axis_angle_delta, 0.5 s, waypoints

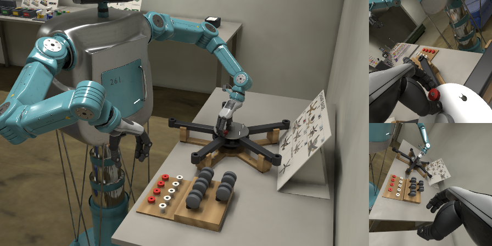R 473 -344 369, 0 0 -100, 26 97 0, 46, tips 15 16 125, 23 77 125, 6 77 126. L 341 364 108, -1 0 -100, -5 100 0, 36, tips 15 -22 124, 24 -72 125, 6 -72 125. Base. Camera 1116 -998 941, -52 72 -46, 80 59 2

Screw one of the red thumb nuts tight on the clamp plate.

right position: 0.0 0.0 0.0; rotation: -0.99 -0.13 0.02 0.1; thumb: 0.0 0.0 0.0; index: 0.0 0.0 0.0
left position: 0.2 -0.1 0.1; rotation: -0.01 -0.02 1.00 30.8; gripper: 3.6; thumb: 0.0 0.0 0.0; index: 0.0 0.1 0.0; middle: 0.0 0.0 0.0
base: 0.0 0.0 0.0
